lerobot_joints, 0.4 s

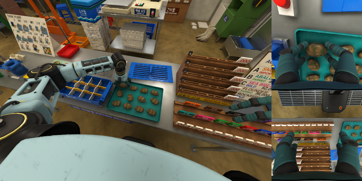R joints 109 90 -71 136 119 -115 -38, 284 -313 312, 0 0 -100, 0 100 0, 112, tips 19 -66 131, 19 66 131, -19 66 131, -19 -66 131. L joints 65 47 -79 96 -108 84 -36, 485 208 26, 0 0 -100, 10 -100 0, 40, tips 19 27 131, 19 -28 131, -19 -28 131, -19 29 131. Torso joints 685. Base. Camera 126 17 572, 52 14 -84, 25 -97 0
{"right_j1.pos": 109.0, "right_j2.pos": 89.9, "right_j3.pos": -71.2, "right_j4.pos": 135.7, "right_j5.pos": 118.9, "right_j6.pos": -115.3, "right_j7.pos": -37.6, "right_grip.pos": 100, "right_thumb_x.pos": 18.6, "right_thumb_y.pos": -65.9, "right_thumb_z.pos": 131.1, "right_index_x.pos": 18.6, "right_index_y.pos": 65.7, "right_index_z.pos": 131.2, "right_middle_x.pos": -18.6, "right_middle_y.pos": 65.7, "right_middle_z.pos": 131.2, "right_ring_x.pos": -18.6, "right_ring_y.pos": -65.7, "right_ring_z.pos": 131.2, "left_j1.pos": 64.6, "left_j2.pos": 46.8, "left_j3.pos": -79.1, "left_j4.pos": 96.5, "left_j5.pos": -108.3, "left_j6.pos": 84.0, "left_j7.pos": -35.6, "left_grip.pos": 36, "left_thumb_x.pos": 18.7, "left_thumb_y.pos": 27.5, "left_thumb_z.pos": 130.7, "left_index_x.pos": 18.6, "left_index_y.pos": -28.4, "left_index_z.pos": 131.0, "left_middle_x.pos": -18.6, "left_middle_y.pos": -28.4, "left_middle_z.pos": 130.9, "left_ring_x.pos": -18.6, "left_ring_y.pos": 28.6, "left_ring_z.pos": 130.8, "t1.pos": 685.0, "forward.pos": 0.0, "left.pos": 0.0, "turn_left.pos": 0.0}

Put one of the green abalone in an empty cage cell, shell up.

{"right_j1.pos": 109.1, "right_j2.pos": 89.9, "right_j3.pos": -71.1, "right_j4.pos": 135.8, "right_j5.pos": 119.0, "right_j6.pos": -115.3, "right_j7.pos": -37.5, "right_grip.pos": 100, "right_thumb_x.pos": 18.6, "right_thumb_y.pos": -65.8, "right_thumb_z.pos": 131.2, "right_index_x.pos": 18.6, "right_index_y.pos": 65.7, "right_index_z.pos": 131.2, "right_middle_x.pos": -18.6, "right_middle_y.pos": 65.7, "right_middle_z.pos": 131.2, "right_ring_x.pos": -18.6, "right_ring_y.pos": -65.7, "right_ring_z.pos": 131.2, "left_j1.pos": 67.8, "left_j2.pos": 57.2, "left_j3.pos": -73.7, "left_j4.pos": 104.5, "left_j5.pos": -101.4, "left_j6.pos": 87.1, "left_j7.pos": -39.1, "left_grip.pos": 22, "left_thumb_x.pos": 18.7, "left_thumb_y.pos": 25.6, "left_thumb_z.pos": 130.4, "left_index_x.pos": 18.6, "left_index_y.pos": -26.0, "left_index_z.pos": 130.5, "left_middle_x.pos": -18.6, "left_middle_y.pos": -26.6, "left_middle_z.pos": 130.5, "left_ring_x.pos": -18.6, "left_ring_y.pos": 26.4, "left_ring_z.pos": 130.4, "t1.pos": 685.2, "forward.pos": 0.2, "left.pos": -0.1, "turn_left.pos": 0.0}
